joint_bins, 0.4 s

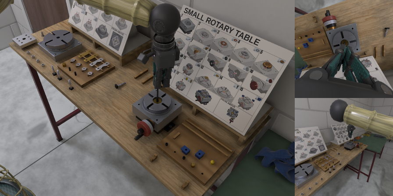R joints 105 -18 -79 95 -104 82 142, 722 -546 1042, 0 0 -100, 59 81 0, 4. Torso joints 655. Base. Camera 181 -946 1650, 53 45 -71, 65 -76 0

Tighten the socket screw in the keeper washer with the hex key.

125 128 123 128 131 132 173 0 127 128 128 128
